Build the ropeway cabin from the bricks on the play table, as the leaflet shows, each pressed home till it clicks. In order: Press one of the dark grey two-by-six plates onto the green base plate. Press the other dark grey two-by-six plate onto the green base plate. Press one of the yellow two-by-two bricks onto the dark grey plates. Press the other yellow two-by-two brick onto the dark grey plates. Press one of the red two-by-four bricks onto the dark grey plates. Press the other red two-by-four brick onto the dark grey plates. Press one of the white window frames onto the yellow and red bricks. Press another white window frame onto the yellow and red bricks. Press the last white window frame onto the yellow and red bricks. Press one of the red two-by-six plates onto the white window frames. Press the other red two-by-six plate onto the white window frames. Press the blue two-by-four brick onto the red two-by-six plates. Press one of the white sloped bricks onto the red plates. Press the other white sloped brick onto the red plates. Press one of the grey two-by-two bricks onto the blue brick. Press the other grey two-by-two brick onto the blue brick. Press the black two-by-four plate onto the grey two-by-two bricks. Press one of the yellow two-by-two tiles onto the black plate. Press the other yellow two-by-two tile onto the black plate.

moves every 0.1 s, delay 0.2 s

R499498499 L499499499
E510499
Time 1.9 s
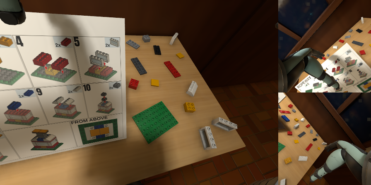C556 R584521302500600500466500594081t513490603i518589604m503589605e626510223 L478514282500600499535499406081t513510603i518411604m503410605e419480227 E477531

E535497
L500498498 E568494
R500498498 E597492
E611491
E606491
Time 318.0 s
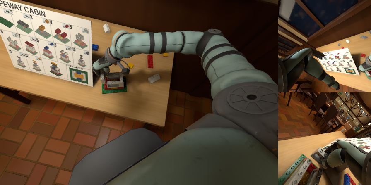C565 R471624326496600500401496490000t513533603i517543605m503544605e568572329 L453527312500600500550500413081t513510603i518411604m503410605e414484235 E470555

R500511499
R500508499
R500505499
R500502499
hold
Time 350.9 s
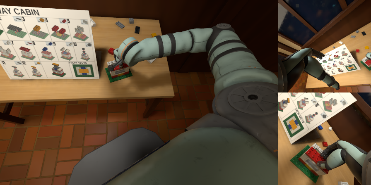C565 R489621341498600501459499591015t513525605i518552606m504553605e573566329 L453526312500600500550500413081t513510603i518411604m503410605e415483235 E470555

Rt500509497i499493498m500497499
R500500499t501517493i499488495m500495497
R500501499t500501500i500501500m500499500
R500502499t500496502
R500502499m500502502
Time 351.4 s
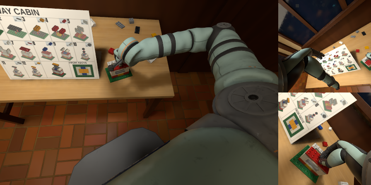C565 R489622342498600501459499591000t513535603i517543604m504547604e573566329 L453526312500600500550500413081t513510603i518411604m503410605e415483235 E470555

R500503499t501494502i500503501
R500505499m500502501
R500506499t501492502i500503501
R500508499
R500509499t501491503m500503502
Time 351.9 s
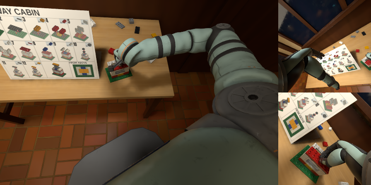C565 R489622342498600501459498591000t512536603i517545604m504546604e573567330 L453526312500600500550500413081t513510603i518411604m503410605e414484236 E470555

R500509499t501490503
R500509499t502489503i501504501
R501510499i501505502m499504502
R501512499t502488503m499505502
R501513499t502487503i500506502
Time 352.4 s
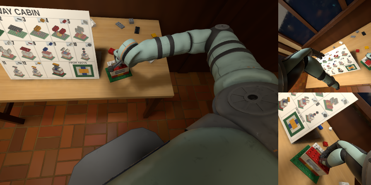C565 R489623343498600502459498591000t512535603i517544604m504545604e572568330 L453526312500600500550500413081t513510603i518411604m503410605e414484236 E470555

R500500500t503486504m500506503
Rt503485504i500508502
Rt502490503
Rt499504499i501506502 L501498498
Rt498509498
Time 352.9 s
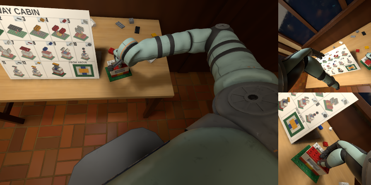C565 R489623342498600501459499591009t514525606i518546605m503547605e572567330 L453526312500600500550499413081t513510603i518411604m503410605e415484236 E470555

Ri501506502
R501499499t499502498i500509501m500507501
R501495499t500494499i500515500m500513501
R500490499i500514500m500513500
R500487499i500506499m500504499
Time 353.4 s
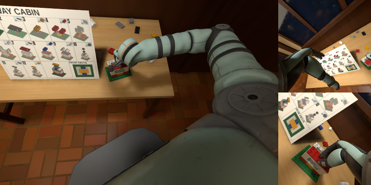C565 R489623342498600501459498591007t513530605i518550606m503550606e573567330 L453526312500600500550500413081t513510603i518411604m503410605e415484236 E470555

R500488498i500497499m500497498 L500498497
Ri500494499m500495499
Ri500495500
hold
hold
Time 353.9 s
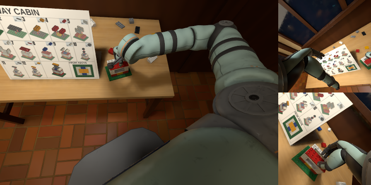C565 R489618342498600501459498591022t513524604i518558605m503557605e573565330 L454526312500600500550500413081t513510603i518411604m503410605e415483235 E470555

R501494500
R503490501500499499500
R506485504500497499500
R510481507500496499500
R515477511500495499500
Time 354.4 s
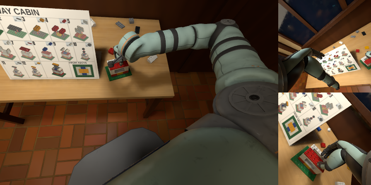C565 R490616342499600501458499591020t513523604i518556605m503556605e574563330 L454526312500600500550500413081t513510603i518411604m503410605e415483235 E470555

R519475513499495500500
R520478513499495500500
R518482511500495500500
R512487508500496499500
R507492505
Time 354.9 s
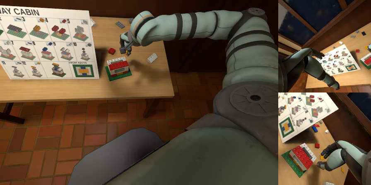C565 R498605348500600500450500587020t513523604i518555605m503556605e584553327 L453526312500600500550500413081t513510603i518411604m503410605e415483235 E470555

R503495502500499500500
hold
hold
hold
R500499500
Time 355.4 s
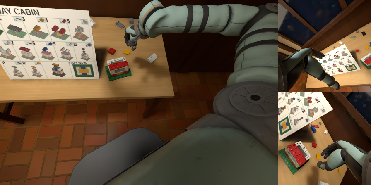C565 R502602351500600500446500584020t513523604i518555605m503556605e589549325 L453526312500600500550500413081t513510603i518411604m503410605e415484235 E470555

R501498504501501501500
R504497511502503504500e505496497
R508497519504504507500
R514495528506505508500e513491492
R520493534508504510500
R526489540510503511500e519486487
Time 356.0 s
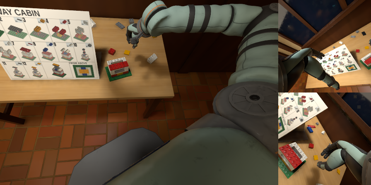C565 R504602357494600503450494586020t513523604i518555605m503556605e591548324 L453527312500600500550500413081t513510603i518411604m503410605e415484235 E470555

R533486542512502511500
R541482541513499509500e521482481
R550478537515496507500
R557476529514493504500
R562476518512490500500
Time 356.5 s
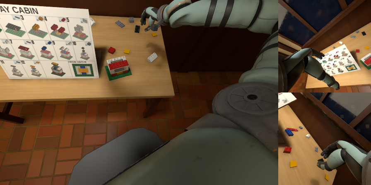C565 R520595379476595522456469585020t513523604i518555605m503556605e602538315 L454526312500600500550500413081t513510603i518411604m503410605e415483234 E470555

R566477508510487497500
R569480497506486493500
R571482485501486490500
R572484474495487488500e507475472
R570483467492489487500
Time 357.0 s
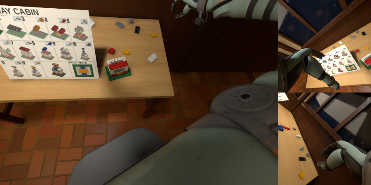C565 R555583389472589536440455566020t513523604i518555605m503556605e611524300 L453526312500600500550500413081t513510603i518411604m503410605e414484235 E470555

R567484463489492487500
R561483461487495488500e499482479
R553482461486497490500
R543483465487499492500
R533484470489500493500e498491490
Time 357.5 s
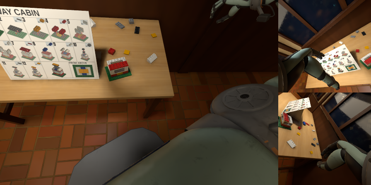C565 R593575372489598518421480558020t513523604i518555605m503556605e613510284 L453526312500600500550500413081t513510603i518411604m503410605e414484235 E470555

R523487477491500495500
R513492486494501498500
R504496494
R500498498
hold
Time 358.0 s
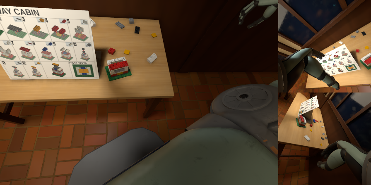C565 R610568357500600501419499559020t513523604i518555605m503556605e611504278 L453526312500600500550500413081t513510603i518411604m503410605e414484235 E470555

hold
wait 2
Rt500499500i500501500
Rt500494502i499508502m500494496
Rt500483502i498520502m501485484
Rt500473500i496528499m501482470
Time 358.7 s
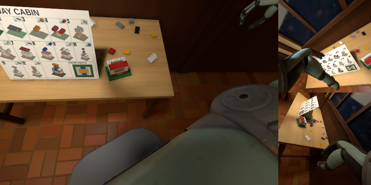C565 R611568357500600500420500559020t513523604i518556605m503556605e611504278 L453526312500600500550500413081t513510603i518411604m503410605e414484235 E470555

Rt500472498i495525497m501489466
Ri497516496m501495473
Rm501499486
hold
Rm500500498
